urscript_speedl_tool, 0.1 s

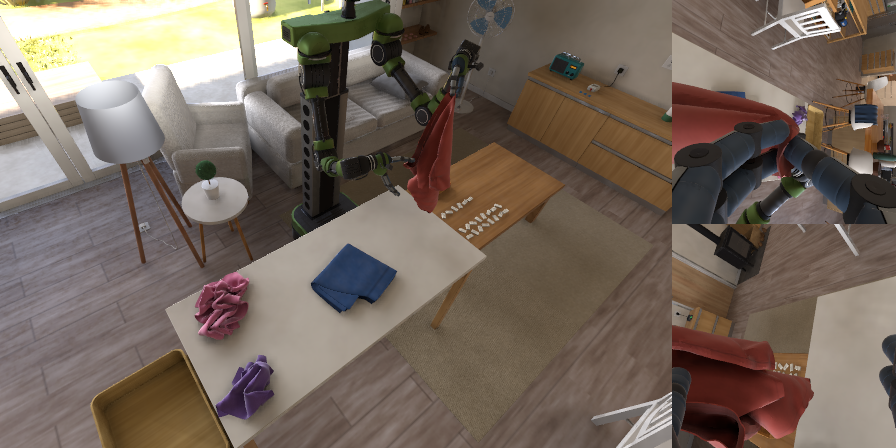R 324 938 1105, 87 50 -2, -40 66 -64, 126, tips 0 -75 146, 12 74 147, -12 74 147. L 481 658 1271, -23 57 -79, -48 -77 -42, 0, tips 0 7 146, 12 -5 146, -12 -5 148. Base. Camera 2140, 4 75 66, 100 -5 0

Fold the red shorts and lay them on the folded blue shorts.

speedl(in_tool([0.000, 0.000, 0.000, 0.00, 0.00, 0.00]), a=5) # right
rq_move(0) # right
set_thumb([0.000, 0.000, 0.000]) # right
set_index([0.000, 0.000, 0.000]) # right
set_middle([0.000, 0.000, 0.000]) # right
speedl(in_tool([0.000, 0.000, 0.000, 0.00, 0.00, 0.00]), a=5) # left
rq_move(255) # left
set_thumb([0.000, 0.000, 0.000]) # left
set_index([0.000, 0.000, 0.000]) # left
set_middle([0.000, 0.000, 0.000]) # left
set_base([0.000, 0.000, 0.00])
